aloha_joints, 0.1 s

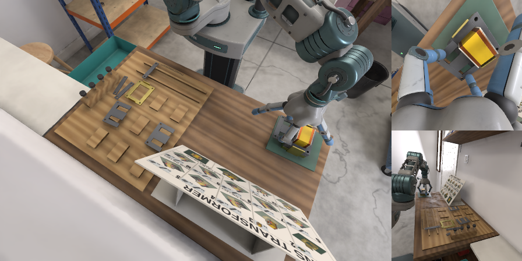R joints 10 -83 52 62 1 65 70, 371 458 71, 1 1 -100, 100 4 1, 72, tips 0 -46 157, 127 0 136, 0 45 158, -112 0 148. Torso joints 590. Base. Camera 758 335 617, -37 -21 -91, -51 86 1
[0.168, -1.451, 0.903, 1.087, 0.020, 1.138, 1.226, 0.45, 0.000, -0.046, 0.157, 0.127, 0.000, 0.136, 0.000, 0.045, 0.158, -0.112, 0.000, 0.148, 0.590, 0.000, 0.000, 0.000]

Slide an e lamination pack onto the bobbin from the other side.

[0.164, -1.451, 0.904, 1.086, 0.020, 1.138, 1.229, 0.35, 0.000, -0.014, 0.146, 0.127, 0.000, 0.135, 0.000, -0.005, 0.132, -0.111, 0.000, 0.148, 0.590, 0.000, 0.000, 0.000]
